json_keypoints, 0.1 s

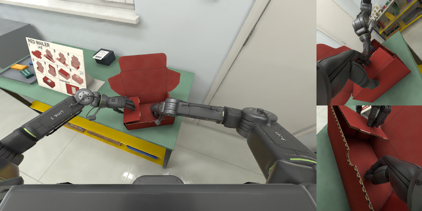R 470 16 774, 0 0 -100, 74 67 0, 0, tips 12 41 102, 18 38 104, 6 41 104, -11 42 102, -23 44 92. L 459 161 847, 16 -30 -94, -10 94 -32, 53, tips 13 -7 105, 18 -73 105, 4 -72 105, -11 -73 102, -23 -74 92. Base. Head 0 54. Camera 123 1 1362, 58 0 -81, 0 -100 0
{"right": {"points": [470.3, 16.6, 893.5, 463.0, 9.7, 773.5, 477.8, 23.2, 773.5], "thumb": [12.0, 41.4, 102.0], "index": [17.7, 38.1, 104.0], "middle": [6.0, 41.0, 103.9], "ring": [-11.0, 42.0, 102.2], "little": [-23.4, 44.3, 91.8]}, "left": {"points": [439.8, 197.0, 960.0, 455.6, 195.6, 835.6, 462.8, 127.0, 858.6], "thumb": [12.7, -7.4, 104.6], "index": [18.0, -73.3, 105.5], "middle": [3.7, -72.2, 105.1], "ring": [-10.7, -72.5, 101.9], "little": [-23.4, -74.2, 91.9]}, "base": [0.0, 0.0, 0.000], "head": [-0.001, 0.949]}

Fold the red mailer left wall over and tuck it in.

{"right": {"points": [471.8, 15.3, 886.4, 464.0, 8.1, 766.4, 478.8, 21.5, 766.3], "thumb": [17.0, 68.3, 84.0], "index": [15.8, 22.2, 95.4], "middle": [4.4, 32.4, 99.3], "ring": [-11.0, 42.7, 102.2], "little": [-23.5, 44.5, 91.8]}, "left": {"points": [440.8, 196.6, 951.0, 458.4, 176.1, 832.9, 461.8, 143.7, 844.0], "thumb": [14.7, -40.4, 97.6], "index": [17.0, -53.3, 103.5], "middle": [3.7, -63.2, 104.1], "ring": [-10.7, -71.5, 101.9], "little": [-23.4, -73.2, 92.2]}, "head": [-0.003, 0.948]}
